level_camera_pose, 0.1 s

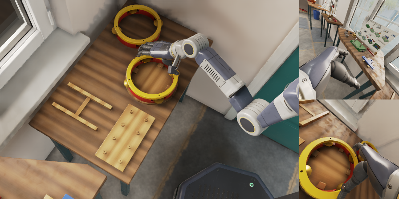R 102 1052 630, 0 100 0, -87 0 49, 96, tips 14 -36 106, 21 129 107, 4 130 108, -13 130 105, -30 122 88. L 31 808 -39, -65 50 57, 68 5 74, 96, tips 15 12 123, 21 -106 124, 4 -106 125, -13 -107 122, -28 -104 102. Base. Camera 1122, 6 91 42, 100 -7 0
R525763407500600500413500549096t500500500i500500500m500500500r500500500l500500500 L508702240435550557568505574096t500500500i500500500m500500500r500500500l500500500 B500500500

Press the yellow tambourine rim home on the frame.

R525764407t502499499r500501500l499504496
